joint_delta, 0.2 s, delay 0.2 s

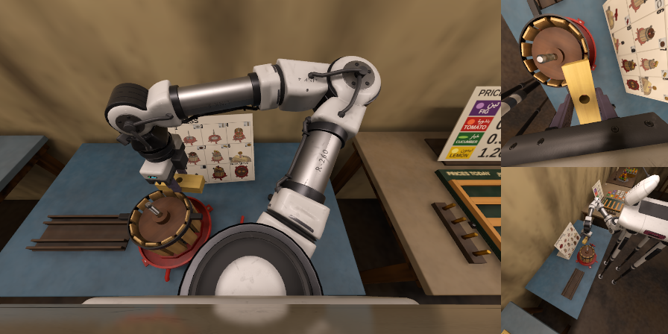R joints 35 108 -74 136 -66 88 19, 486 191 1063, 1 0 -100, 100 -9 1, 40. Torso joints 685. Base. Head 0 54. Camera 242 0 1466, 58 0 -81, 0 -100 0

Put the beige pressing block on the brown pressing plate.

R324496501460502516587462 B500500500
